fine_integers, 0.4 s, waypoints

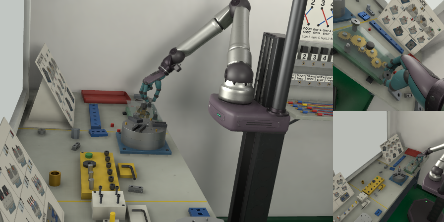R 356 -276 71, -1 0 -100, 100 9 -1, 21, tips 15 29 124, 24 64 126, 6 64 125, -10 43 56, -22 42 50. Base. Camera 806 1627 631, -26 -92 -30, -97 23 11
35573,-27643,7137,-21132,-23106,61,2060,1489,2860,12423,2450,6404,12560,575,6435,12508,-993,4299,5579,-2200,4198,5043,0,0,0

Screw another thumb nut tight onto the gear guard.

35542,-27594,7085,-27594,-14932,157,616,1644,4624,11895,2211,5419,12241,580,5627,12204,-1003,4340,5579,-2105,4022,5204,-33,0,-1
